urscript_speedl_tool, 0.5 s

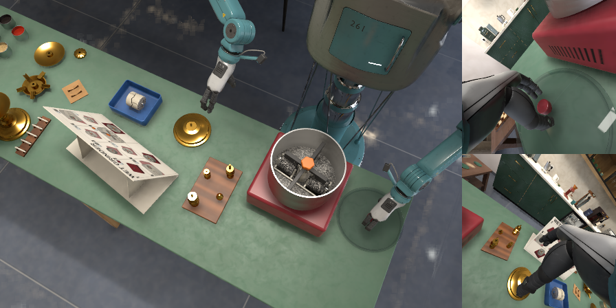R -48 1038 654, 0 100 0, -66 0 -76, 96, tips 16 -12 123, 21 106 124, 4 107 125. L 469 1318 342, 0 100 0, 67 0 74, 56, tips 15 -11 124, 21 -82 125, 4 -82 125. Base. Camera 1360, -1 92 40, 100 2 0

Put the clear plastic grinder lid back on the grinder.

speedl(in_tool([0.000, 0.000, 0.000, 0.00, 0.00, 0.00]), a=5) # right
rq_move(0) # right
set_thumb([0.000, 0.000, 0.000]) # right
set_index([0.000, 0.000, 0.000]) # right
set_middle([0.000, 0.000, 0.000]) # right
speedl(in_tool([0.000, 0.001, 0.007, 0.00, 0.00, 0.00]), a=5) # left
rq_move(112) # left
set_thumb([0.000, -0.005, 0.000]) # left
set_index([0.000, 0.004, 0.000]) # left
set_middle([0.000, 0.004, 0.000]) # left
set_base([0.000, 0.000, 0.000])
